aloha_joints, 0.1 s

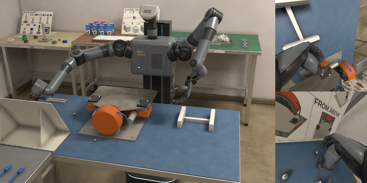R joints 44 76 -61 64 60 -47 58, 621 -645 17, -3 0 -100, 71 -70 -2, 13, tips 17 26 107, 26 67 109, 6 44 75, -13 40 67. L joints 5 147 -20 140 -145 -20 55, 416 209 171, 49 -86 -14, -15 -24 96, 34, tips 17 -22 124, 26 -72 125, 6 -72 124, -15 -72 121. Torso joints 587. Base. Camera 2114 516 990, -87 -27 -41, -28 96 -3
[0.080, 2.564, -0.354, 2.436, -2.526, -0.351, 0.955, 0.35, 0.017, -0.022, 0.124, 0.026, -0.072, 0.125, 0.006, -0.072, 0.124, -0.015, -0.072, 0.121, 0.767, 1.329, -1.062, 1.125, 1.055, -0.818, 1.005, 0.13, 0.017, 0.026, 0.107, 0.026, 0.067, 0.109, 0.006, 0.044, 0.075, -0.013, 0.040, 0.067, 0.587, 0.000, 0.000, 0.000]

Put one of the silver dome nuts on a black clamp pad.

[0.080, 2.564, -0.354, 2.436, -2.527, -0.351, 0.955, 0.36, 0.017, -0.023, 0.123, 0.026, -0.072, 0.125, 0.006, -0.072, 0.124, -0.015, -0.072, 0.121, 0.767, 1.330, -1.062, 1.128, 1.048, -0.819, 1.013, 0.14, 0.017, 0.026, 0.107, 0.026, 0.067, 0.108, 0.006, 0.044, 0.074, -0.013, 0.040, 0.067, 0.587, 0.000, 0.000, 0.000]
